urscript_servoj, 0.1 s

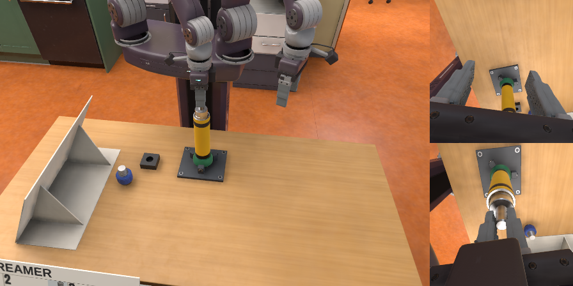R joints -58 15 31 93 0 40 -47, 263 136 307, 0 0 -100, 97 26 0, 17. L joints 47 -6 23 121 0 43 -150, 246 389 376, 0 0 -100, 97 -23 0, 74. Torso joints 812. Base. Camera 978 395 893, -67 -20 -71, -29 96 1
servoj([-1.0131, 0.2599, 0.5443, 1.6300, -0.0004, 0.7067, -0.8176]) # right
rq_move(208) # right
servoj([0.8159, -0.1117, 0.4003, 2.1041, -0.0050, 0.7435, -2.6162]) # left
rq_move(55) # left
set_torso([0.812])
set_base([0.000, 0.000, 0.0000])

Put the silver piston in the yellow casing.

servoj([-1.0128, 0.2643, 0.5485, 1.6297, -0.0004, 0.6981, -0.8177]) # right
rq_move(255) # right
servoj([0.8162, -0.1121, 0.4008, 2.1049, -0.0049, 0.7425, -2.6165]) # left
